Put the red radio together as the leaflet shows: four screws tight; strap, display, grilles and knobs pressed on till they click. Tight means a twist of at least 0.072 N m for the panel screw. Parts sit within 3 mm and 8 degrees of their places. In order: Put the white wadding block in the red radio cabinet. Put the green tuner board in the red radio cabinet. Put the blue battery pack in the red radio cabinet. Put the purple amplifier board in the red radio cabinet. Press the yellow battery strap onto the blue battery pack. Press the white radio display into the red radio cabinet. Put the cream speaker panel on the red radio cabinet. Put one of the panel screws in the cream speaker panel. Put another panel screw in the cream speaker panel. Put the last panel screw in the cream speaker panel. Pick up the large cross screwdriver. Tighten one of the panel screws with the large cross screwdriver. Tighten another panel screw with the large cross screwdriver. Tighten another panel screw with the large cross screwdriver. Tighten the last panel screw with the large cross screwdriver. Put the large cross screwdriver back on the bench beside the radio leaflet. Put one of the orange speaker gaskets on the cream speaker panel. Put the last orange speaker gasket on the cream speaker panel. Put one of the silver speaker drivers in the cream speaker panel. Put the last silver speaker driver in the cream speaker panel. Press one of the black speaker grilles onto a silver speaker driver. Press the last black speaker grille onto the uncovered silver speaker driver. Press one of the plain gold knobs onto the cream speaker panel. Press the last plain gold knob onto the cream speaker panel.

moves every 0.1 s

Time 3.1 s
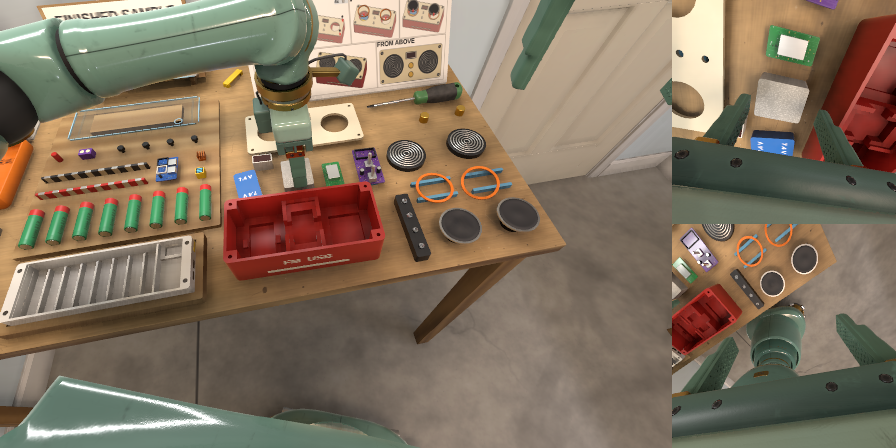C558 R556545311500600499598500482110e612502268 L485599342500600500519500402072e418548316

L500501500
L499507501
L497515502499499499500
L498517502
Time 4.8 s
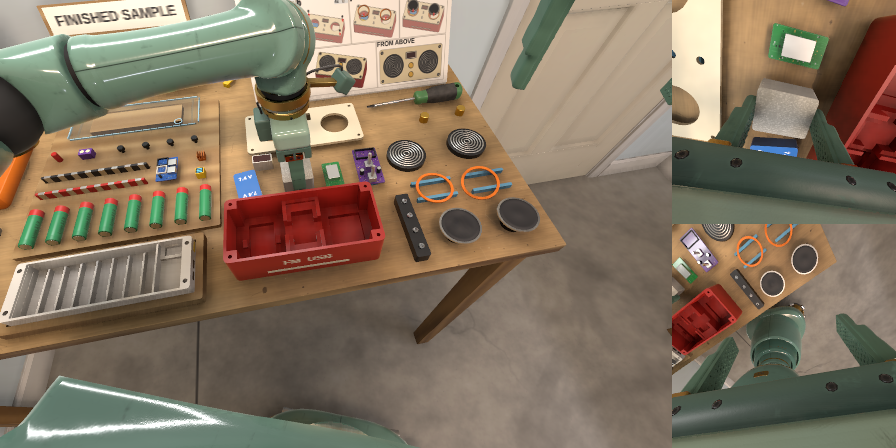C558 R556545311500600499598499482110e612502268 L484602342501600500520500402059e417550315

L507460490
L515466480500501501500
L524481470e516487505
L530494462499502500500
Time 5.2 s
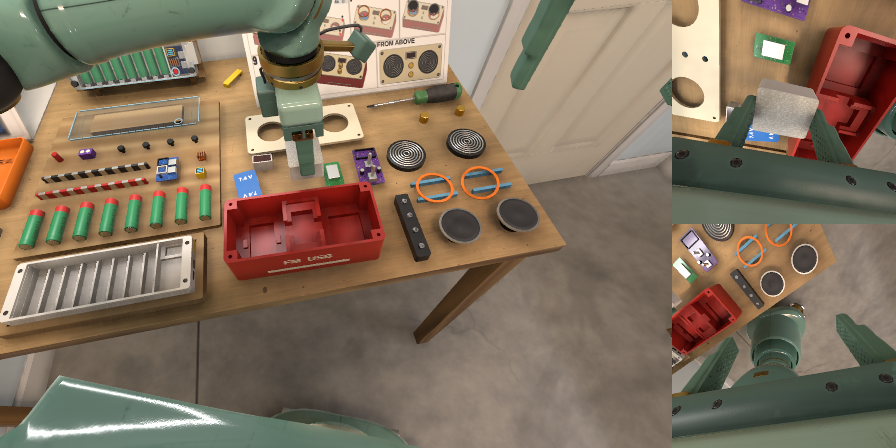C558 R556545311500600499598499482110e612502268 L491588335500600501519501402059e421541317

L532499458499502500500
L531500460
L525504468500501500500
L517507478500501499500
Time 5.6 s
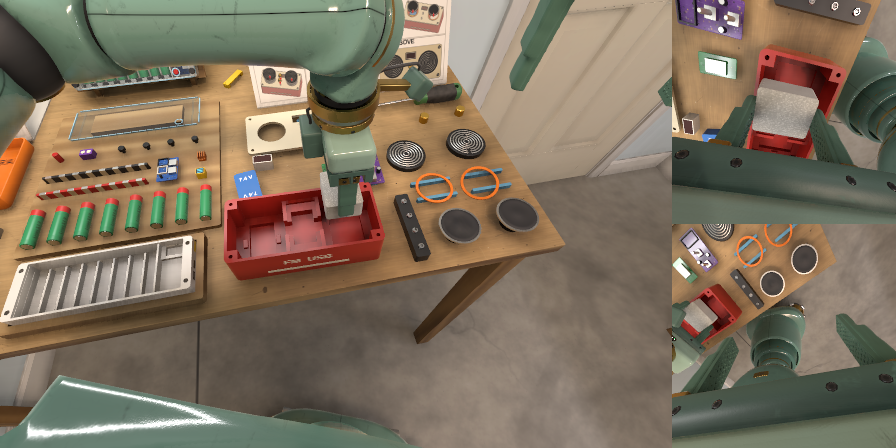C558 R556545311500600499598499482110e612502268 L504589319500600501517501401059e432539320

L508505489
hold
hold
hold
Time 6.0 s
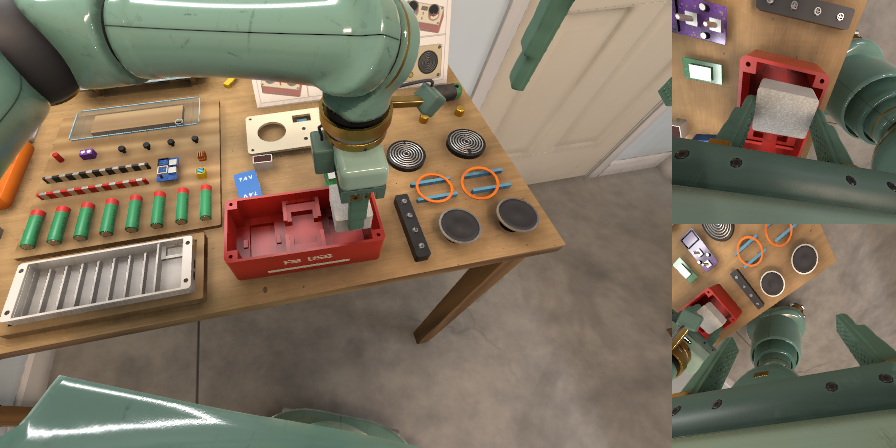C558 R556545311500600499598500482110e612502268 L506590316501600500516500401059e434539320

L498508502
L497516504499500500500
L498520503
L500521501
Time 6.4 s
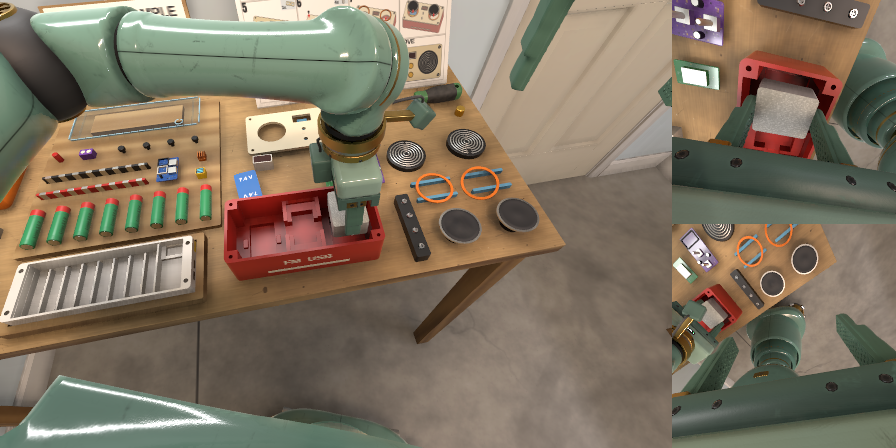C558 R556545311500600499598500482110e612502268 L505598317500600499516499401059e433544319

L500522499
L500520499e500519497
L500517499
L500512499
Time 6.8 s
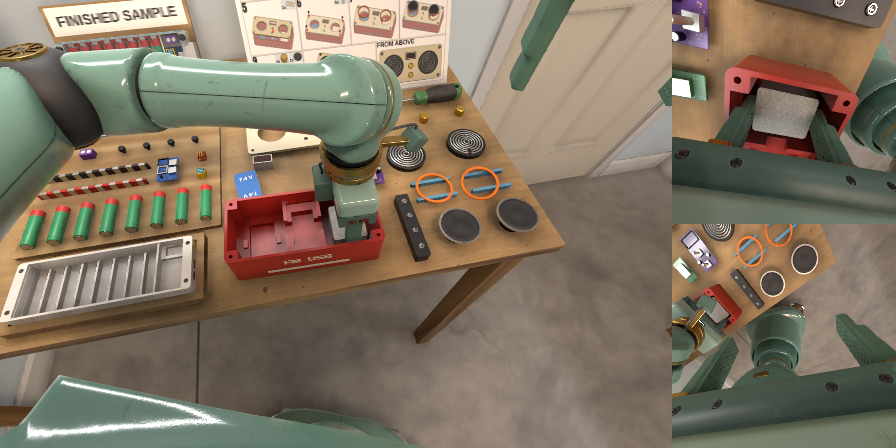C558 R556545311500600500598500482110e612502268 L505606317500600499516499401059e433551318

L500506499
hold
hold
L500500500500500500514
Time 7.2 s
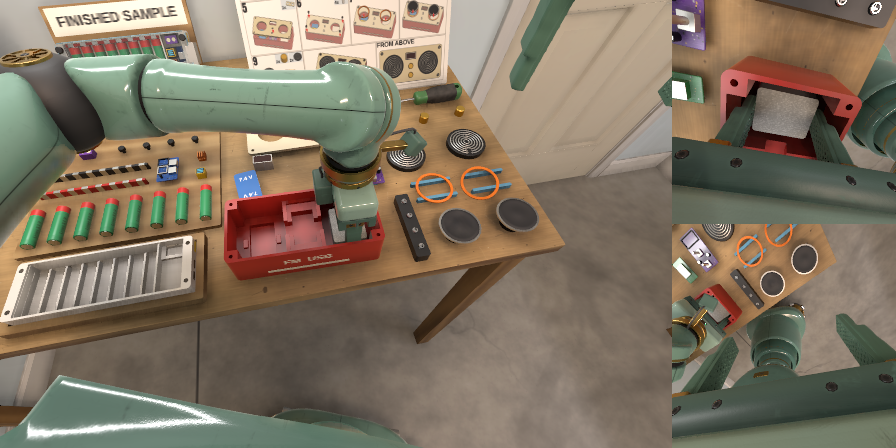C558 R556545311500600500598500482110e612502268 L505607317500600499516499401064e433553318

L500500500500500500506
L500498499
L500487499
L499474500
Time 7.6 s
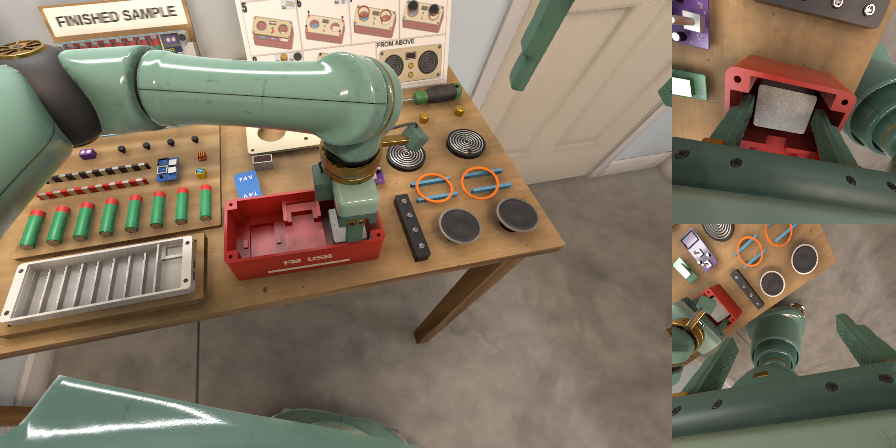C558 R556545311500600499598500482110e612502268 L505603317501600499516499401065e433551318

L499470500
L500473500
L500484500
L500494499
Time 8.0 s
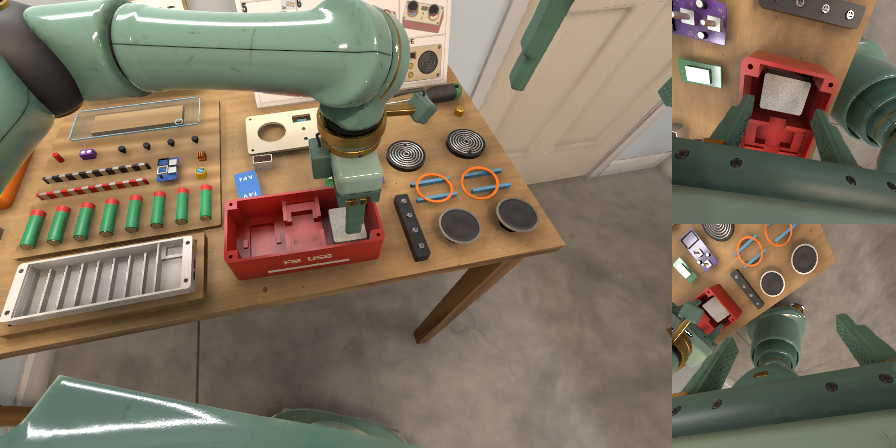C558 R556545311500600499598500482110e612502268 L505594317501600499516499401065e433543319

L500499499
hold
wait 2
L499495503500495500467
L499490506500490500500
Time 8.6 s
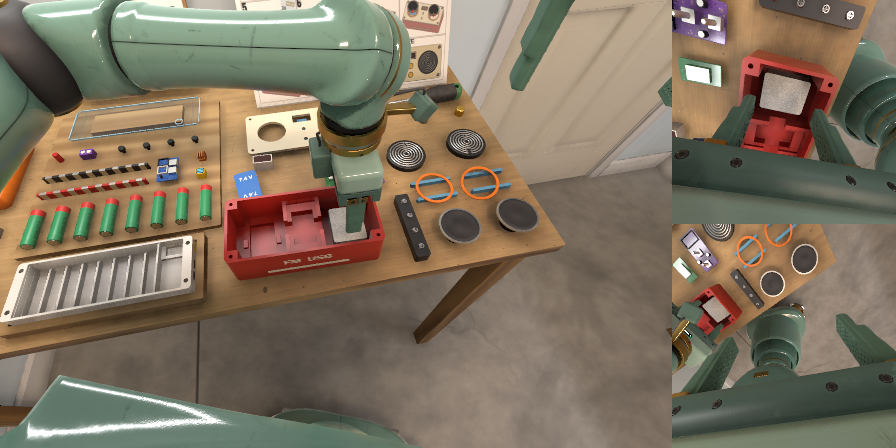C558 R556545311500600499598500482110e612502268 L505593318501600499519499402048e433542319

L498492509500486500500
L498497510500483500500
L498499510500482500500e499498500
L497500510500482500500
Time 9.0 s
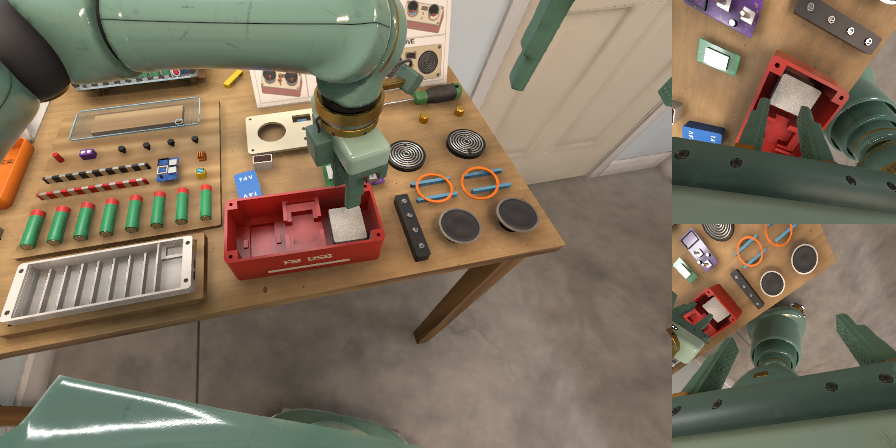C558 R556545311500600499598500482110e612502268 L504591322501600499542499409032e432539320

L497500511500482500500
L498500511500482501500
L498499510500483500500
L498499510501483500500
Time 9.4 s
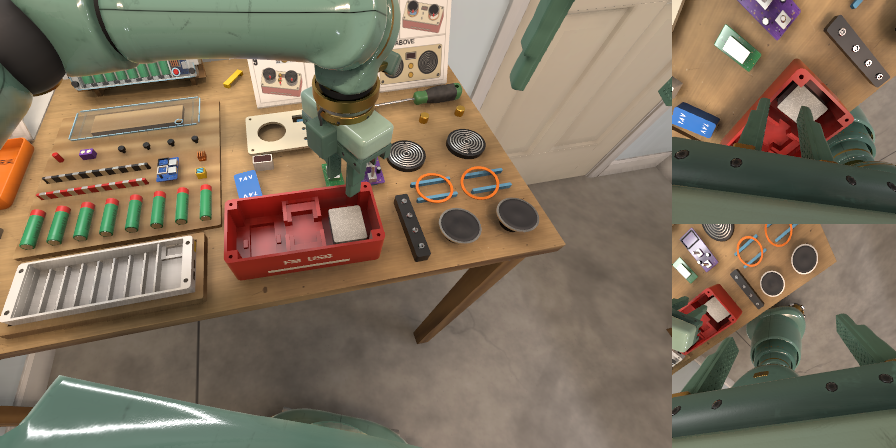C558 R556545311500600499598500482110e612502268 L503591327501600499565499424032e431537319

L497500511501482500500
L498500511500482500500
L498499510500483500500
L498499510500483500500
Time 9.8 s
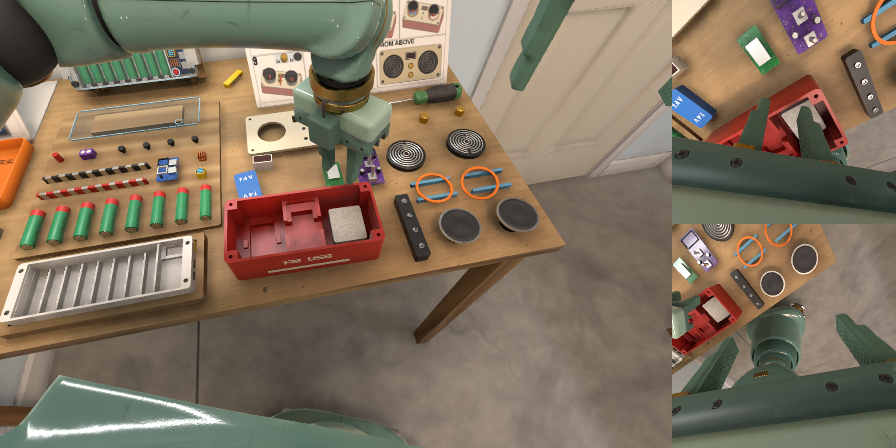C558 R556545311500600499598500482110e612502268 L502591332500600500583500444032e431534319

L498499510500482500500
L497500511500482500500
L497500510501483500500
L498499510501483500500
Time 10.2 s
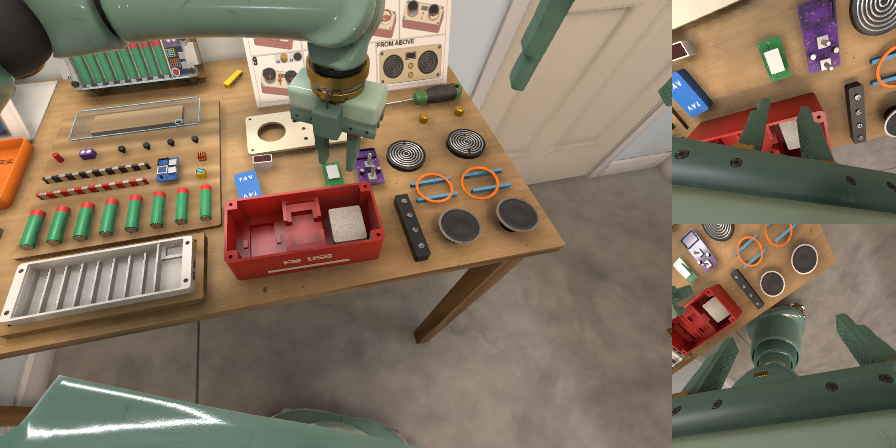C558 R556545311500600499598500482110e612502268 L501591336500600500595500469032e431532319

L498499510500482500500
L498500511500482500500
L498500511500483500500
L498502510500483500500
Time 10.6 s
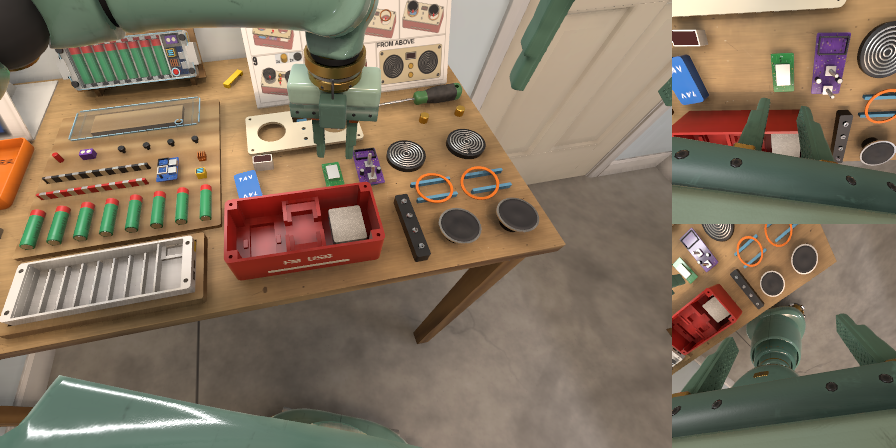C558 R556545311500600499598499482110e612502268 L500592341500600500600500496032e432531319

L498507509500483500500
L498512509501484500500
L498520506501490500500
L499524502
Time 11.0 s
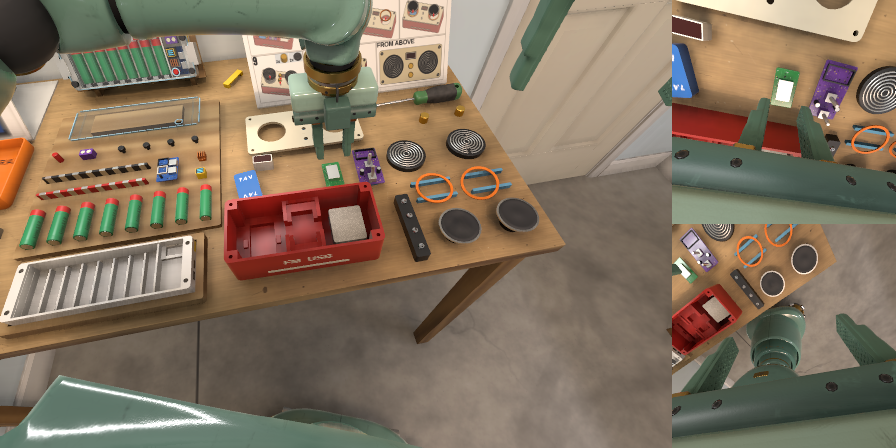C558 R556545311500600500598500482110e612502268 L500597345500600500598500518032e433533320

L500516500
L500504499500500500500
hold
hold
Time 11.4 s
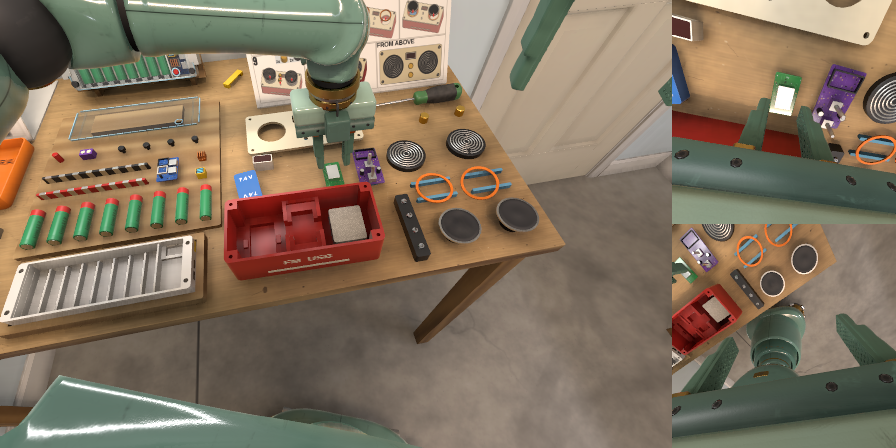C558 R556545311500600500598500482110e612502268 L500601345500600500598500518032e433535320

L499507501500499499500e498509500
L499515502500498499500
L499517501
L500515500
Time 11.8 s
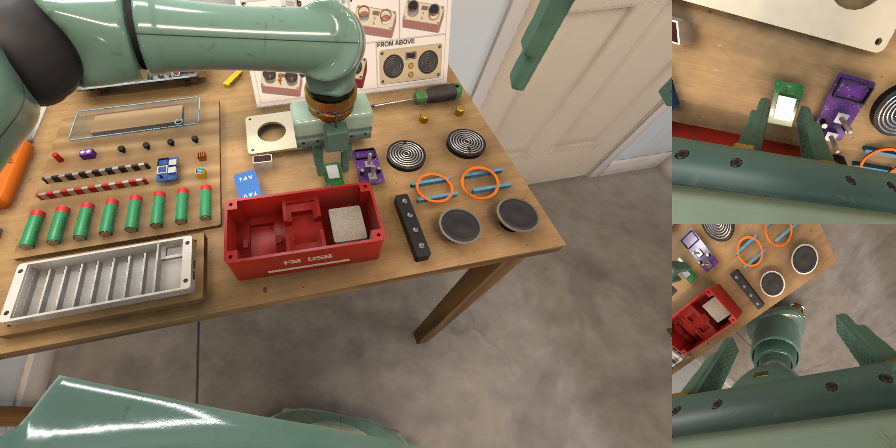C558 R556545311500600499598500482110e612502268 L499607346501600500598499520032e433539320

L500508500
hold
hold
hold
L500499499501500500468
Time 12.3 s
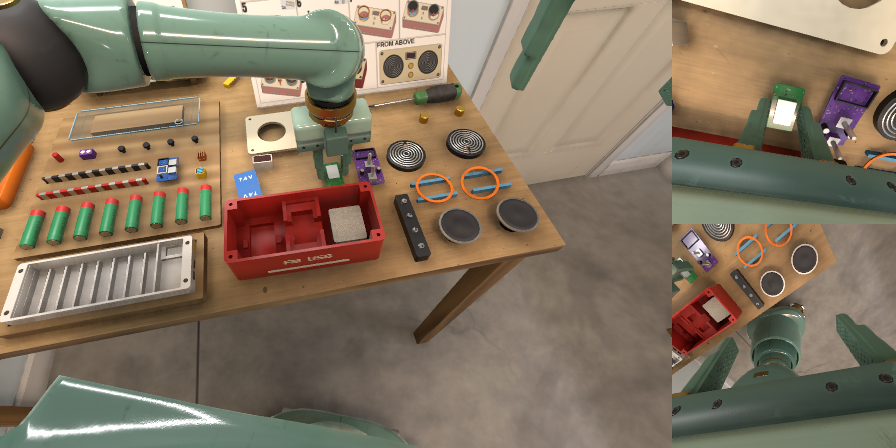C558 R556545311500600500598500482110e612502268 L499609346501600500598499520031e433541320

hold
L500500500500500500500
hold
L500497499
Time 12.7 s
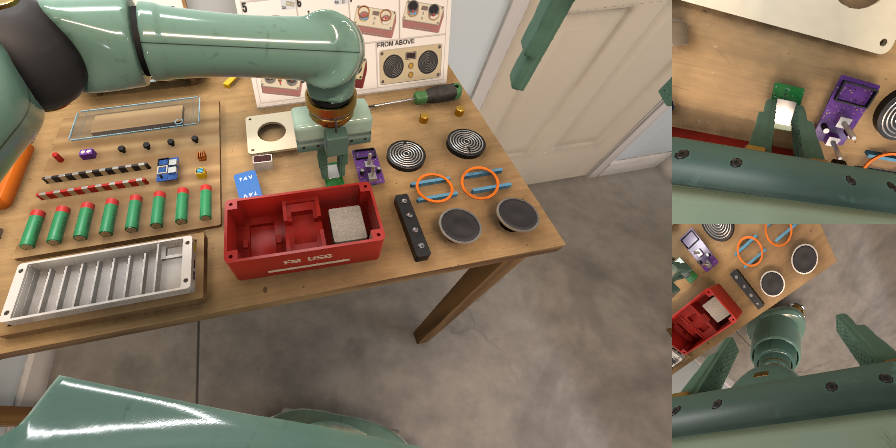C558 R556545311500600499598500482110e612502268 L499609346501600500598499520019e433541320

L500494499
L500483500
L500469500
L497463492
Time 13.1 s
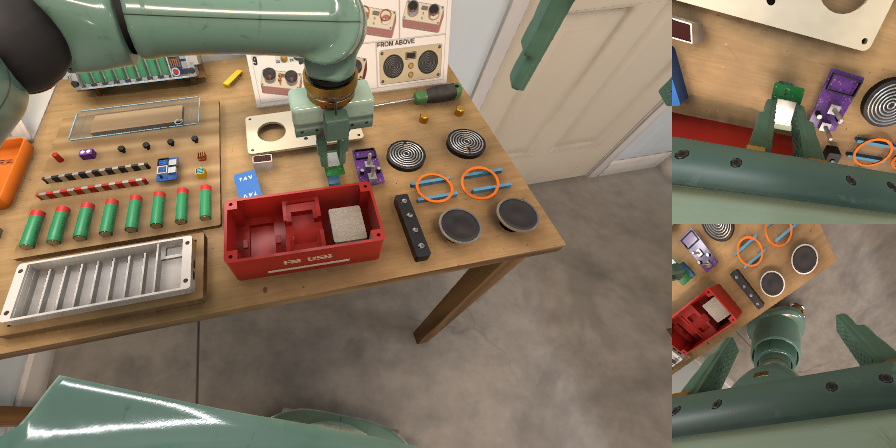C558 R556545311500600499598500482110e612502268 L499599346501600501598499520019e432536320

L493468479
L488479467500501501500
L485491458499502501500
L484498453
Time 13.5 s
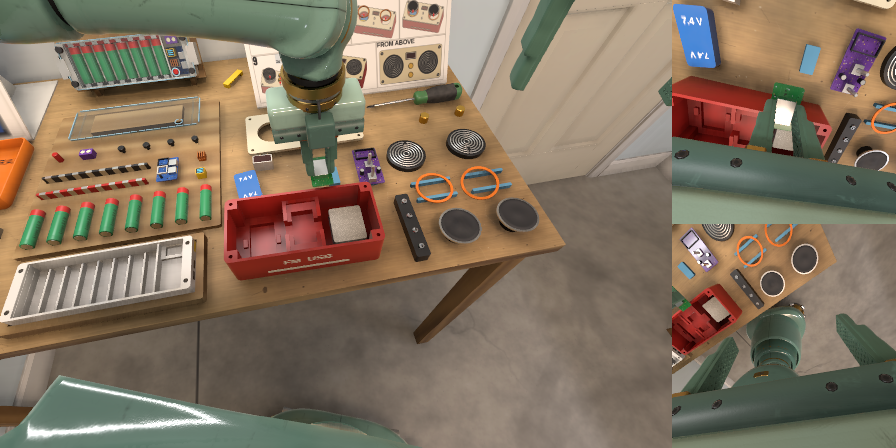C558 R556545311500600499598500482110e612502268 L494592331501600501598499518019e425528318

L484500453499502500500
L486502458
L490507469
L494508482
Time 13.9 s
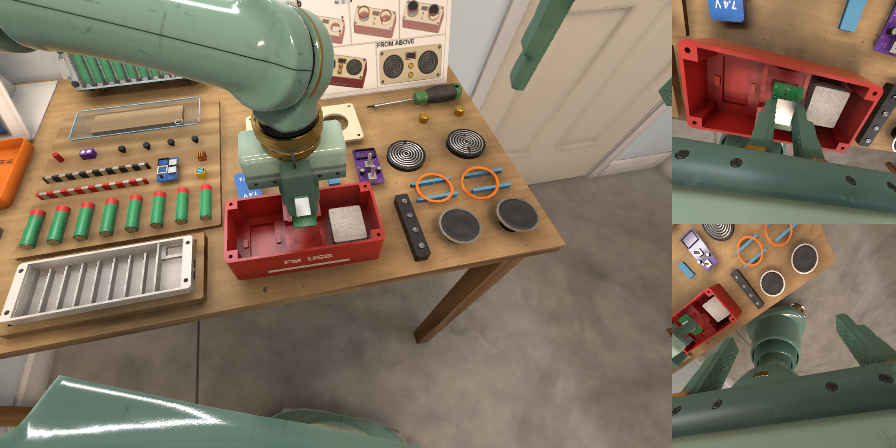C558 R556545311500600499598500482110e612502268 L489594315501600501599499517019e418526316

hold
hold
hold
L501507498499501501500
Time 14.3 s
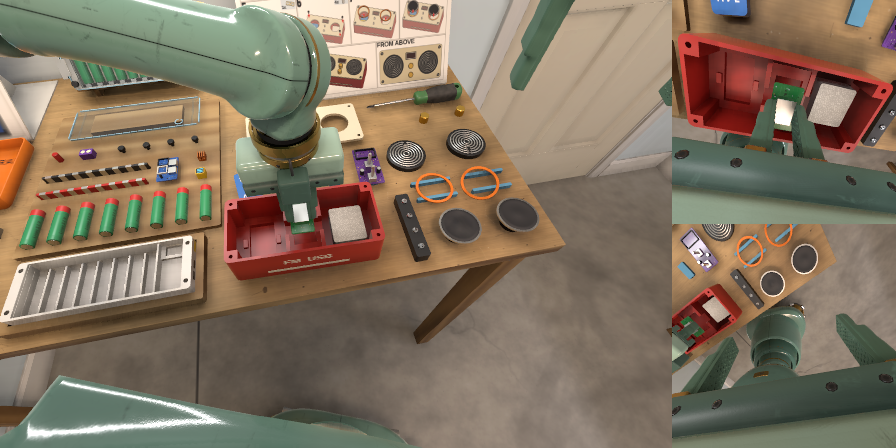C558 R556545311500600500598500482110e612502268 L489595314500600500599499517019e418527316

L501515498
L500517499
L500514500
L500512499e500513501
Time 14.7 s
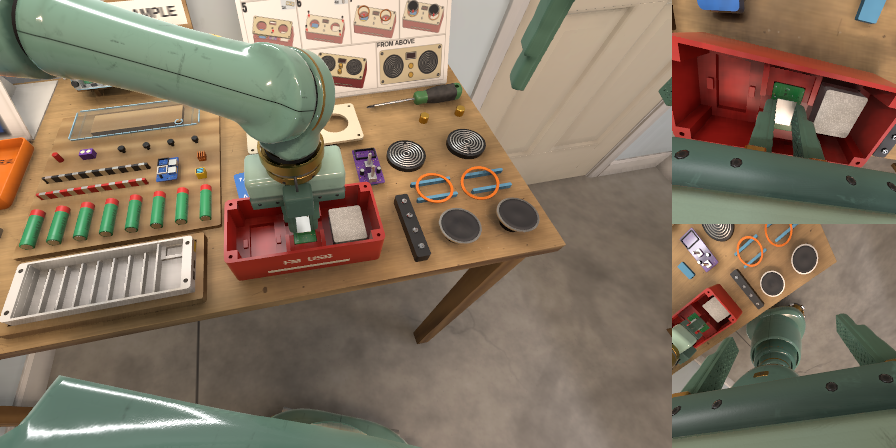C558 R556545311500600500598499482110e612502268 L489602314500600500599500516019e419531317

L500510499
L500506499
hold
hold
hold
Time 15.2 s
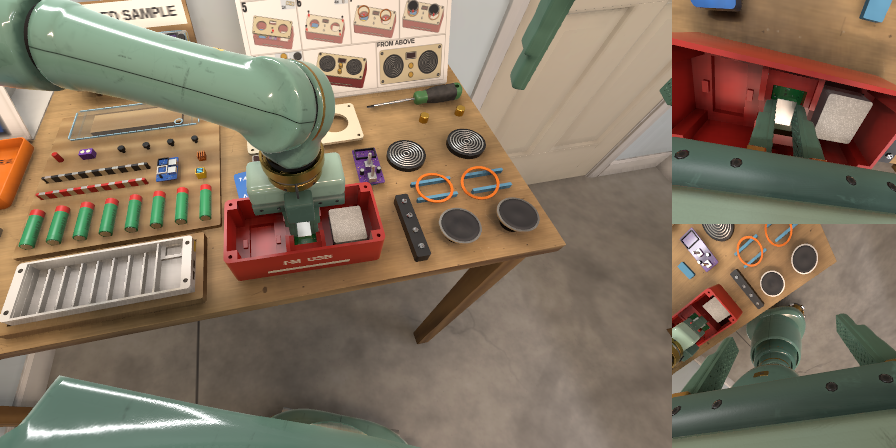C558 R556545311500600500598500482110e612502268 L489604314500600500599500516019e419534317

L500500500500500500515
L500500500500500500506
hold
L500500499
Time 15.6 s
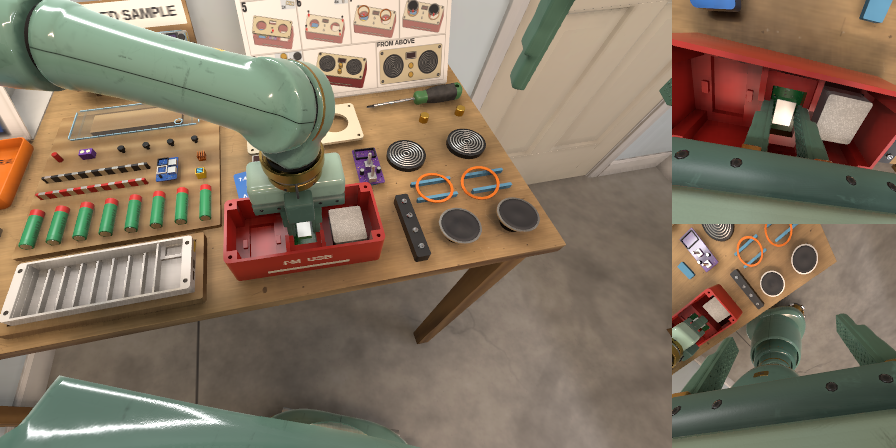C558 R556545311500600499598500482110e612502268 L489604314500600500599500516025e419534317

L500498499
L500489499
L500480500
L499477500
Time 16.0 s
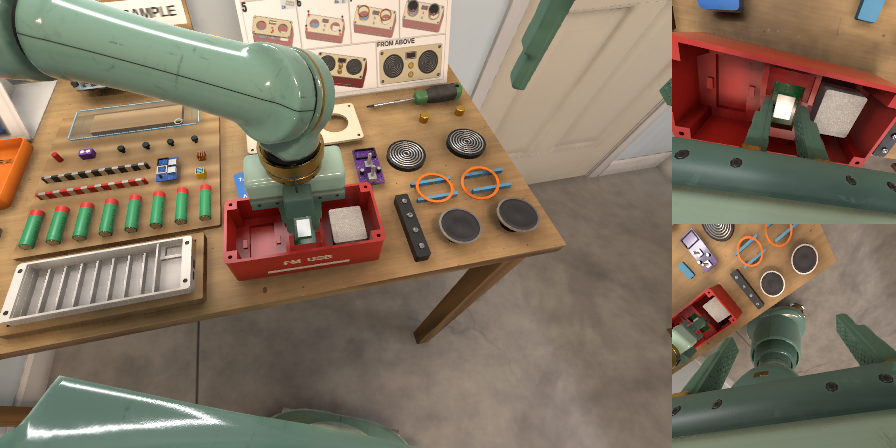C558 R556545311500600499598500482110e612502268 L489599314500600500599500516025e419531317

L499479500
L500487499
hold
hold
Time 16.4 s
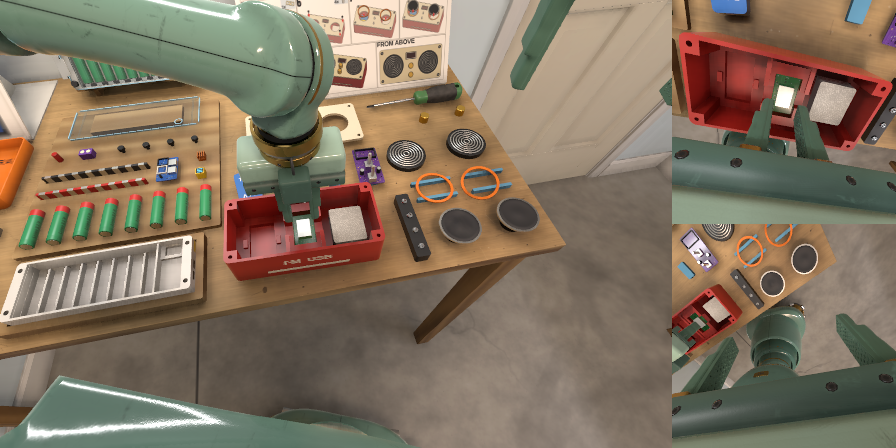C558 R556545311500600499598500482110e612502268 L489594314500600500599500516025e418527316

L500500500
hold
hold
L492495506500498500525
L484491515500496500500
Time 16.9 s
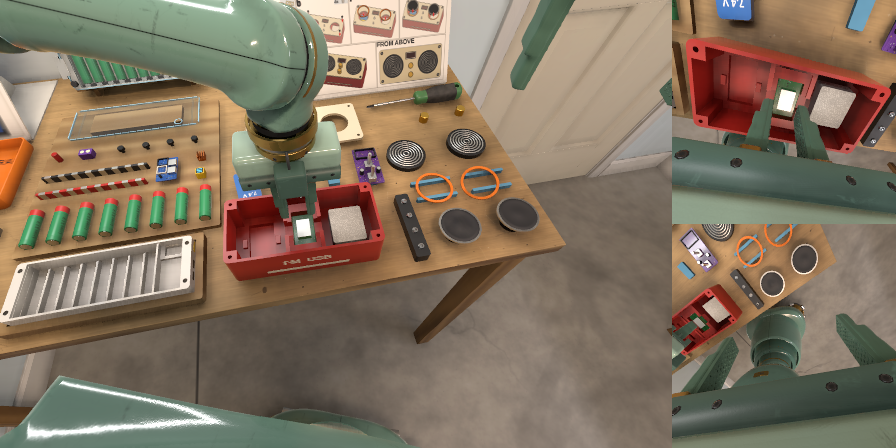C558 R556545311500600499598500482110e612502268 L487592316500600500598500518039e417526316

L474493523500495500500
L467497530500494500500
L464500533500493500500
L465502532500493500500
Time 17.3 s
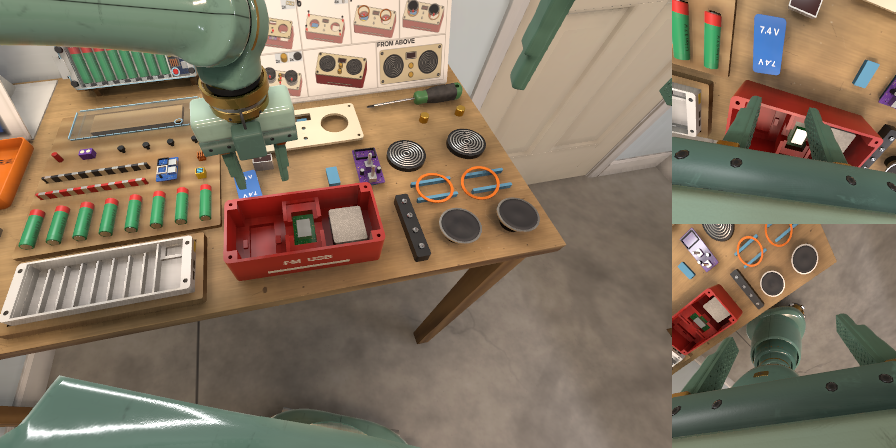C558 R556545311500600500598500482110e612502268 L473591329501600499596500527050e405527311

L469508528501494501500
L474515524501495501500
L485521514
L495522504
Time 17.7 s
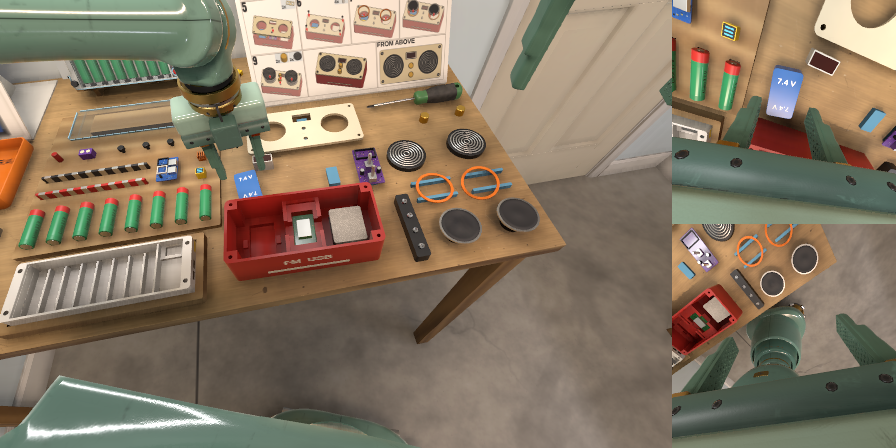C558 R556545311500600499598500482110e612502268 L464599337500600499595500533050e399532308

L500514499
hold
hold
L500499500
L500501500500499500500
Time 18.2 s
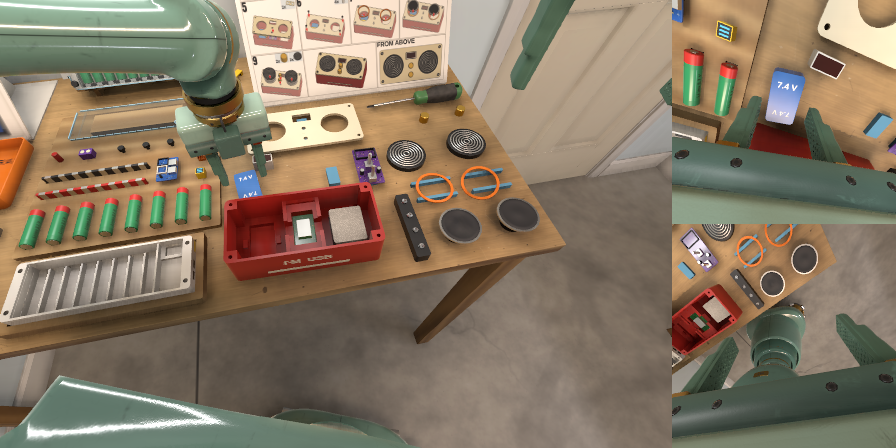C558 R556545311500600500598500482110e612502268 L463601337500600500595500532050e399534308

L500507500
L500514500501499499500
L500516499
L500514499500499500500
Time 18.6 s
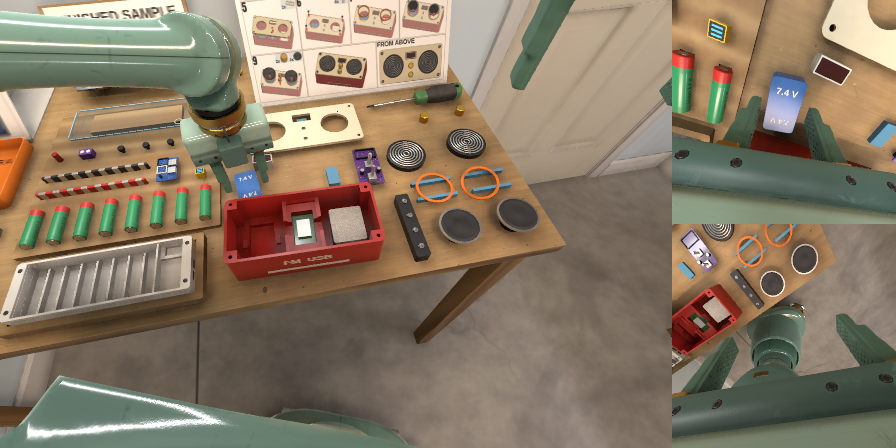C558 R556545311500600499598499482110e612502268 L463607337501600500594499534050e399537308

L500508499
hold
L500500499
hold
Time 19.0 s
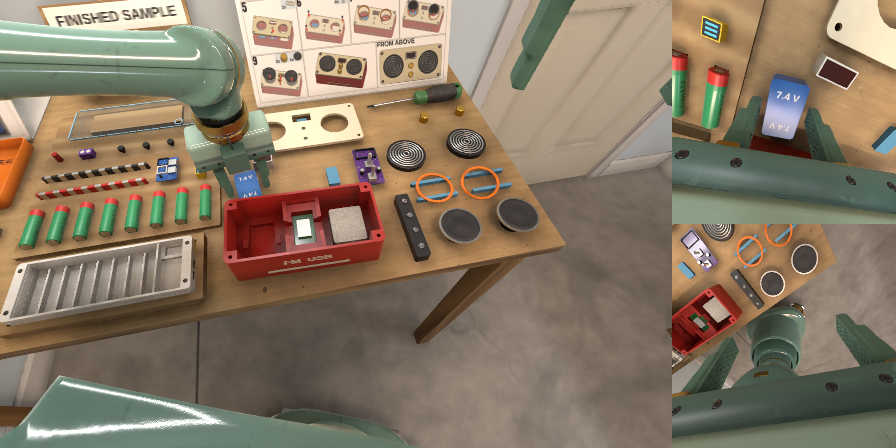C558 R556545311500600500598500482110e612502268 L463609337500600500594500535050e400538308

L500500500500500500460
L500499500500500500460
L500499500500500500463
hold
L500499499
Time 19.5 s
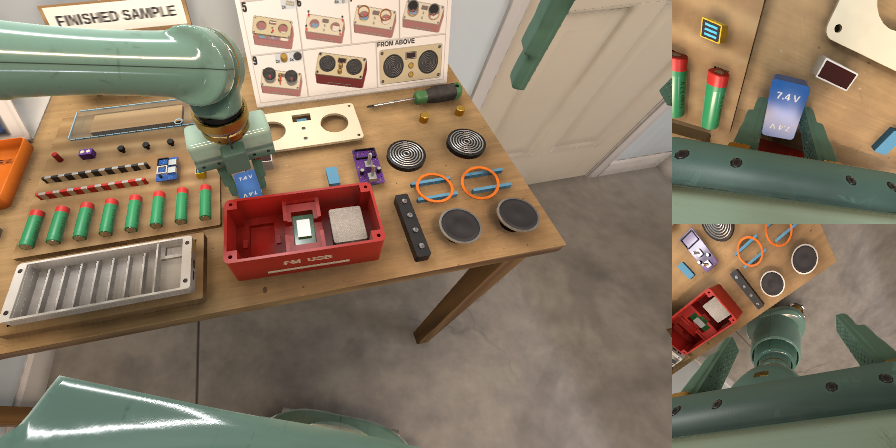C558 R556545311500600499598500482110e612502268 L463609338500600500594500535037e400538308

L500495499
L500489499
L500475500
L500461499
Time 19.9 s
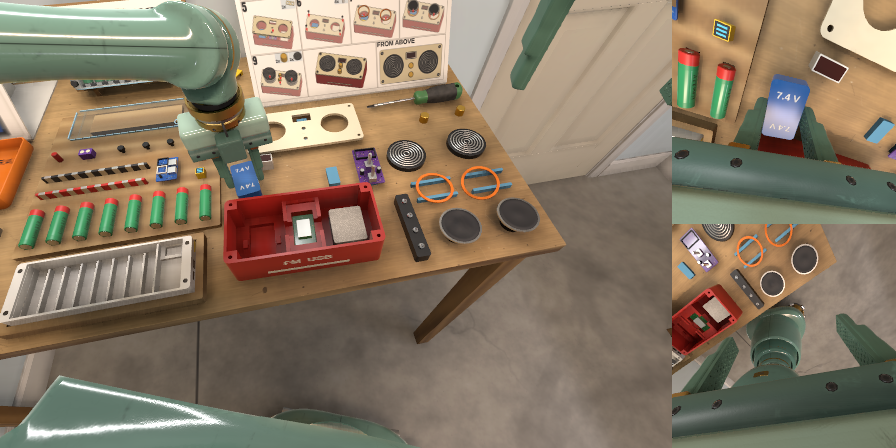C558 R556545311500600499598499482110e612502268 L464601337500600500594499535037e399535308

L501455495500501500500
L504458488500503500500
L509473473500505501500
L514489458499508501500
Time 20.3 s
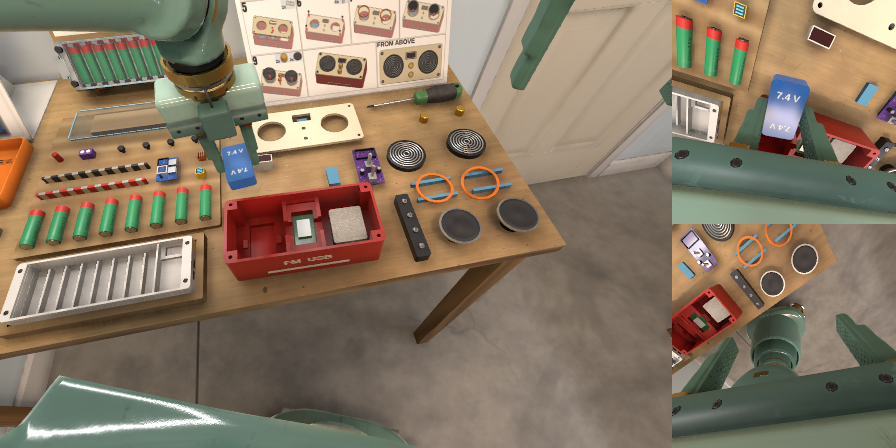C558 R556545311500600499598499482110e612502268 L467587329500600501596500529037e398526306

L516498452499510500500
L516501454499509500500
L511509466499507500500
L507517481
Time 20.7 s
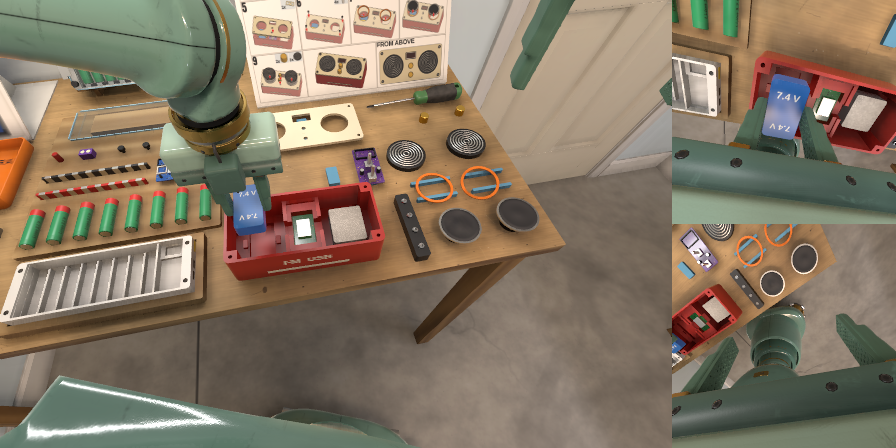C558 R556545311500600499598500482110e612502268 L472590313500600500598500517037e401524308

L503513492
L501504497500501499500
hold
hold
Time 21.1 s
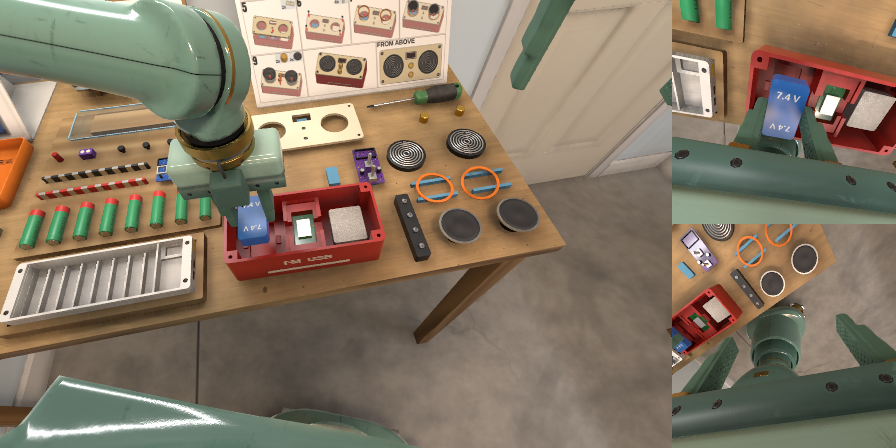C558 R556545311500600500598500482110e612502268 L473592311500600500599500516037e402526309

L500508499
L500517499500499500500
L500521499e501517502
L500521499e502518502
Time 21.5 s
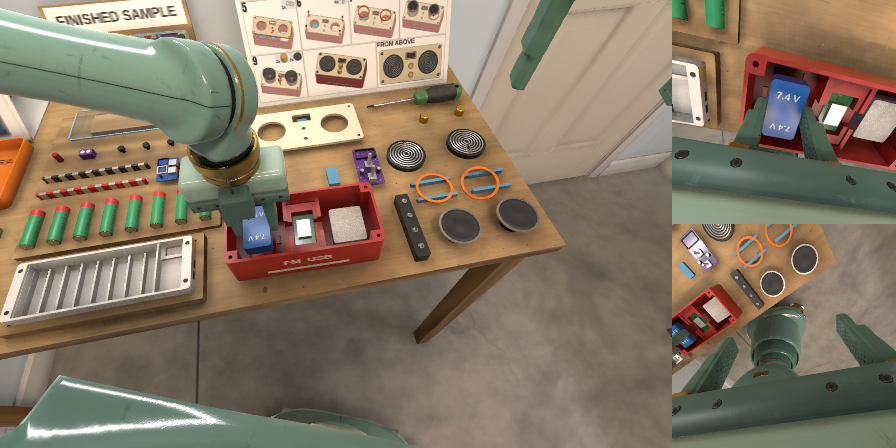C558 R556545311500600500598500482110e612502268 L473600311500600500598500517037e402531309

L500519499
L500517499
L500513499
L500511499
